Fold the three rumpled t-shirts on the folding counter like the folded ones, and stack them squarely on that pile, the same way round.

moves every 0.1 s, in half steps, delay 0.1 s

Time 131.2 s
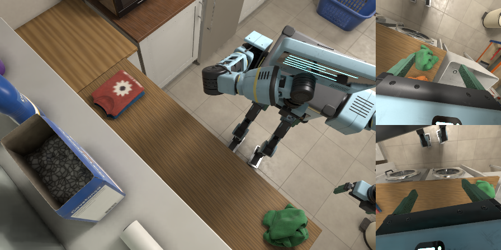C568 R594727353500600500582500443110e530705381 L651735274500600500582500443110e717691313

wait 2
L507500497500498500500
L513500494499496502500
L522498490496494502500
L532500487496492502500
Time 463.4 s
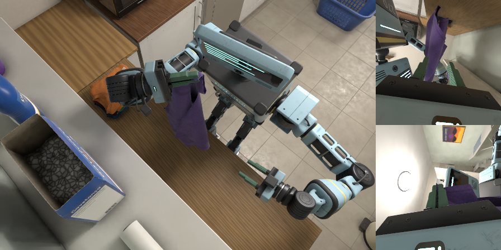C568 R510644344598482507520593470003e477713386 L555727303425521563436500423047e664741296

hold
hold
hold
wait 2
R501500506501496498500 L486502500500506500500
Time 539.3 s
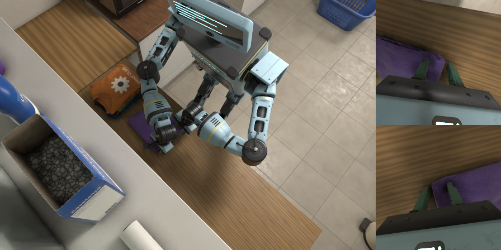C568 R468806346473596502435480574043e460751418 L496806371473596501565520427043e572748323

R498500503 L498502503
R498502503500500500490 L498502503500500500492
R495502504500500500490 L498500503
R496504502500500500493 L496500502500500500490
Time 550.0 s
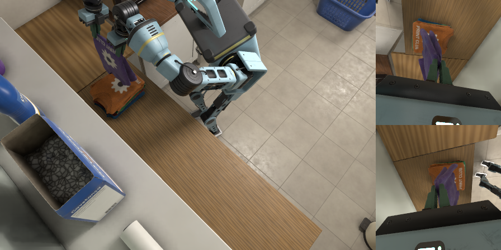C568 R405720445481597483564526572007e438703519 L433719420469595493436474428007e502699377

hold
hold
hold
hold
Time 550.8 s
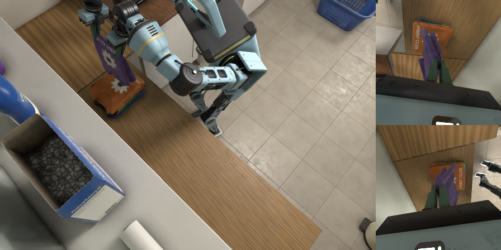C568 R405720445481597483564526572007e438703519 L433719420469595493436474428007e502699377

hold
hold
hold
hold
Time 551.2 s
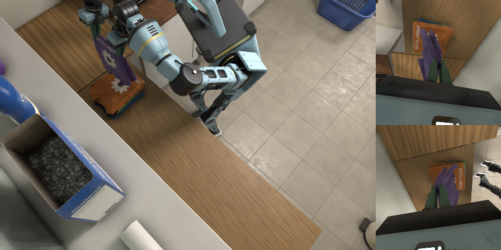C568 R405720445481597483564526572007e438703519 L433719420469595493436474428007e502699377

R493500489499500502500 L492500490499500502500
R483500475495500504500 L483500478495500504500
R472502461493500507500 L472502461493500507500
R465502455490500508500 L463502453490500508500
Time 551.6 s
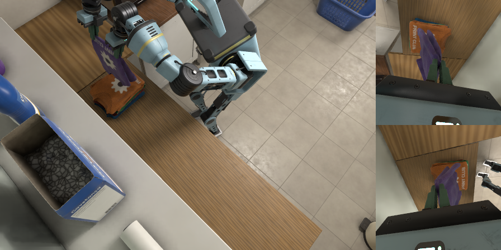C568 R403720442479596480563529572007e439703517 L430719417467594491436471428007e502699377

R462502451490500508500 L461504450490500508500
R462502451489500510500 L461504452490500508500
R463504453489502510500 L463504453489500510500
R465504455489502510500 L465504455489500510500
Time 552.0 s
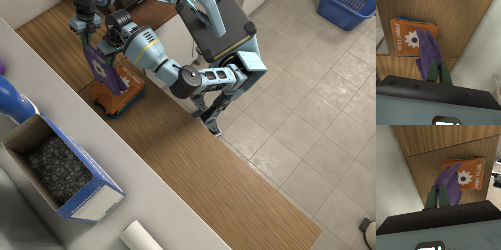C568 R395720431473593474561538570007e440705508 L422720407461591485439462431007e502701375

R464506456489500510500 L465506455489500510500e503502492
R464508456491500511500 L465508455491500511500
R464508459491500511500 L465510457491500511500
R465512457489500510500 L464514459490500508500
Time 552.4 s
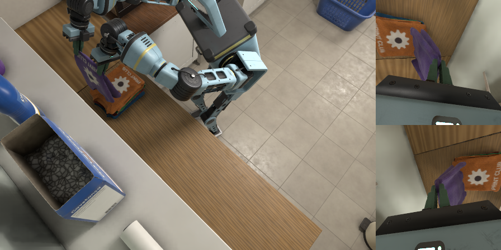C568 R388722422467589467559546566007e441707500 L415722397455587478442453434007e502702374

R466516460489500510500 L465518462489500510500
R465522462489500510500 L466524464489500510500
R465530462489500510500 L467530463489500510500
R467532463489500510500 L467532463489500510500
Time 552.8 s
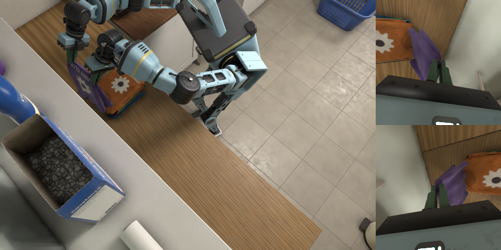C568 R380726413461583461555555563007e443710493 L407726388450582472445445438007e501705372

R471528470490500508500 L473526471492500509500
R479518480494502506500 L482520479494500506500
R490510489 L492510490
R498502496499500502500
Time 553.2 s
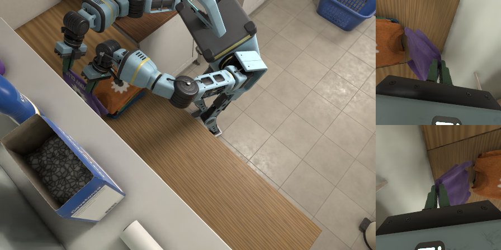C568 R375732407457579457553561559007e443715488 L402732383446578467448439441007e500709370

hold
L499500502
hold
hold
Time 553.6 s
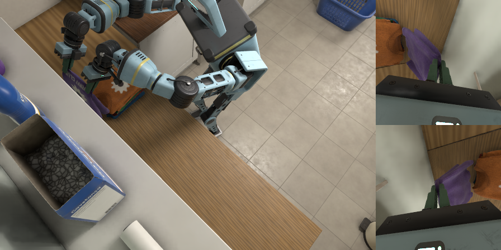C568 R375732407457579456552561559007e444715488 L402732383446577467448439441007e500710370

hold
hold
hold
hold
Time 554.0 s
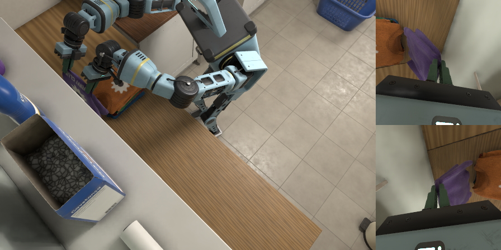C568 R375732407457579456552561559007e444715488 L402732383446577467448439441007e500710370

hold
hold
hold
hold
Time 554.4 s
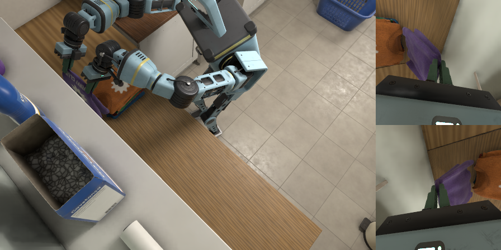C568 R375732407457579456552561559007e444715488 L402732383446577467448439441007e500710370

R500512500499500502500 L500512500e504498498
R501526503e482510529 L502526501
R504534509 L506534509
R512528519 L513532517
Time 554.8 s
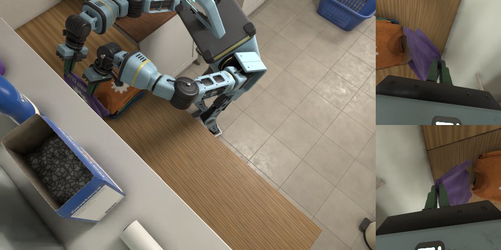C568 R375736408457579456552561559007e441717490 L402736383446578467448439441007e500710369

R524522529497498501500 L525522527499500502500e508496486
R537524539 L535522538
R539516543497500501500 L537516542498500503500
R536520541497500501500 L537522539496500502500
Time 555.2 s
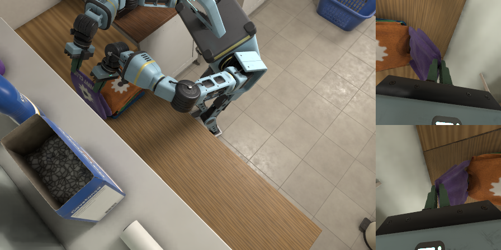C568 R381741414456578455551563559007e435717505 L408741390445577467449438441007e502711366

R533514537496500502500 L536514537496500502500
R536516537498500503500 L535514538496500502500
R537518539498500503500 L534516540e503490502
R535518538496500502500 L534518540497500501500
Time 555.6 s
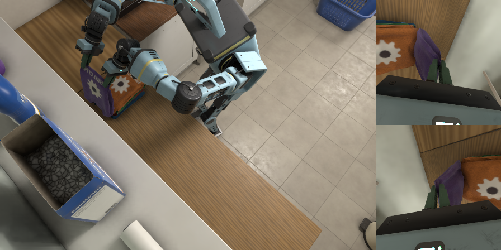C568 R388744423454576453550565557007e432719520 L416744398443574465450435443007e503711365

R533518537 L534520540496500502500
R532522536497500501500 L535524538
R533524534 L533522534498500503500
R533526534496500502500 L533524534496500502500
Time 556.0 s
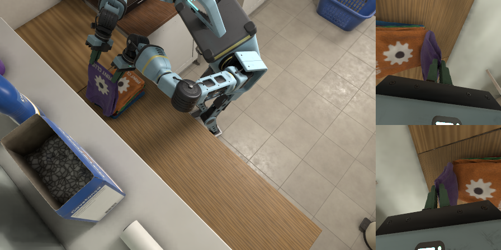C568 R395748431453574452549567555007e431720532 L423749407442573463451433444007e503710366

R531528533496498502500 L532528532496500502500
R528530534498498503500 L529530532496500502500
R528532531497500505500 L529532532496500502500e489500517
R528534531 L529534532496500502500
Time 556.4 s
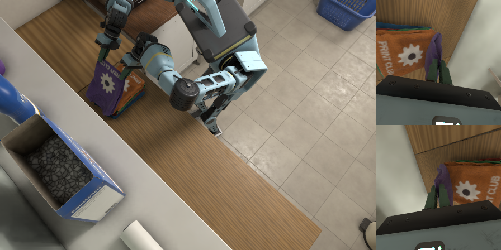C568 R402755439452572450547570554007e431724542 L429755414440570461453430446007e501711368

R528536531496500502500 L528536531496500502500
R527536529495500504500 L526536530496500502500
R525540527496500502500 L525540525495500504500
R524540526496500502500 L525542525497500505500
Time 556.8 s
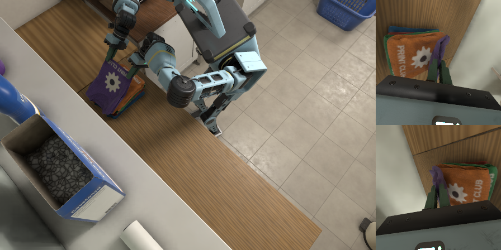C568 R408763445450569448545573552007e432729550 L435763421439568459454428448007e498712372

R522542525496500502500 L523542524498500503500
R521544523496500502500e508520529 L521542523496500502500
R520544522498500503500 L520544522496500502500
R516544519497500505500 L517546518496500502500
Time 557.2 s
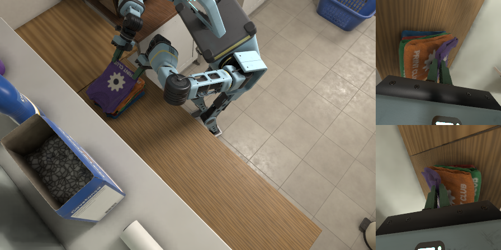C568 R412771450448566446544575550007e433734556 L440772426437565458456425450007e494715376

R514542516496500502500 L515542514496500502500
R508526510 L508526510
R504514505 L504514505
hold
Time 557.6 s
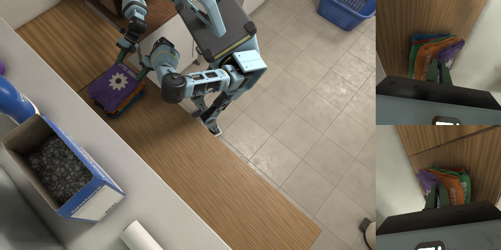C568 R415779453447564444542577548007e435739560 L442779428436563456457423452007e490719380

hold
hold
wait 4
R505500503 L504500505
R506500506499500502505 L507502507499500502506
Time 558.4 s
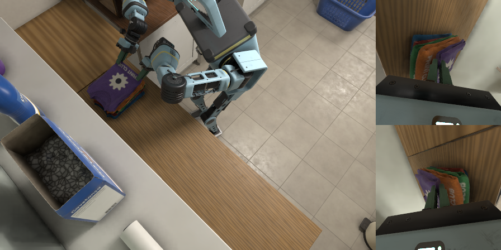C568 R415779453447564445543576548007e435740560 L442779428436563456457424452007e490720380

R504500505 L506500506
R502498501500500500505 L501498503500500500509
L500496500
R500498500500500500509 L500498500500500500508
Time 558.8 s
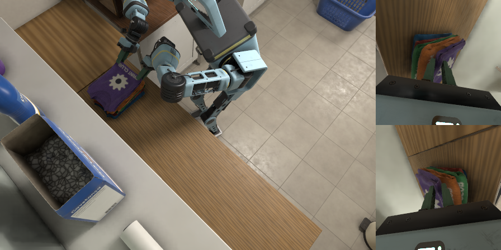C568 R416779454447564444542577548017e435740561 L443779429436563456458423452018e490720381

R500498500 L500498500
R500496500 L500496500
hold
hold
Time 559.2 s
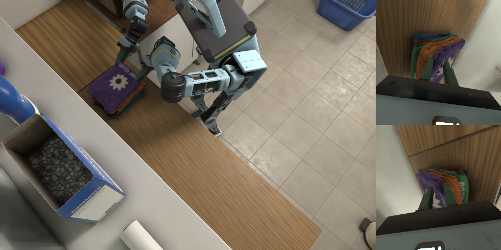C568 R416779454447564444542577548026e435740561 L443779429436563456458423452026e490720381

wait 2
R507494507 L507494507
R515486514500500500505 L514486516500500500505e499484516
R521476523 L521476523e503464525
R525470525500500500506e511484524 L524468526500500500504e508452529
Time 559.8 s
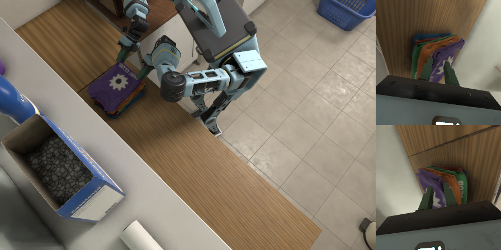C568 R417777456447564444542577548028e436739562 L445777431436563456458423452031e490718382

R521466523502500497500 L522466521502500497500e512456519
R515470521506500494511 L520468513504500493511e516466505
R507444516505500496500 L515444507508500495500
R504452512509500494514 L514452504507500493514
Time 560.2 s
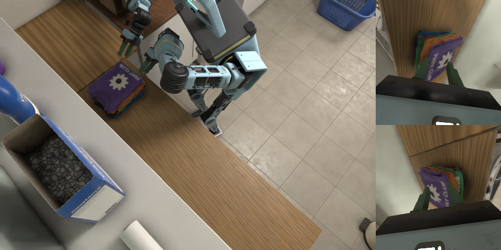C568 R421770461448565445543576549045e438735567 L449770435437565457456425451046e492709386

R503454511510500492500e506462499 L512456503508500491500
R501452510508500491517 L510454499508498491517
R499450509508500491500 L508452498509498494500
R499456506508500491511 L507456497507500493511
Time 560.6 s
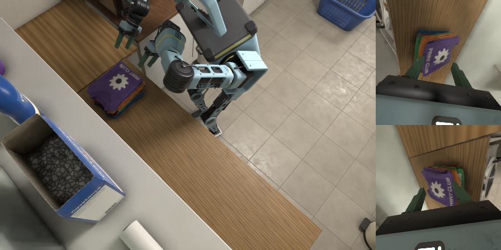C568 R422759463451571449547570553074e439728567 L452759436441571461452430446074e496703383

R498462503506500494500 L507462497506500494500
R498474503505500496500 L504474498505500496500
R498486503 L500486500
L500494500
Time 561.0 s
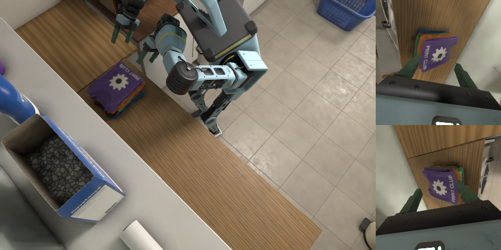C568 R422751464455576453551565557085e440723566 L454752435444575465450435443085e499701380

hold
L500500500
hold
R500500500
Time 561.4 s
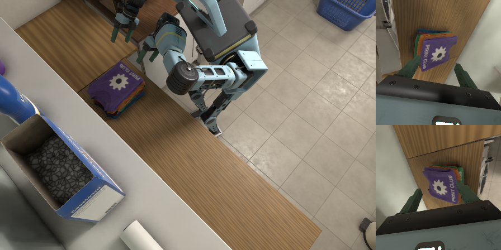C568 R421751465455576453551565557085e440723566 L454751435444575465449435443085e499701380

hold
hold
hold
hold
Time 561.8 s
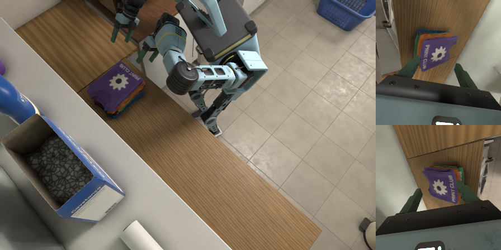C568 R421751465455576453551565557085e440723566 L453751435444575465450435443085e499701380

done
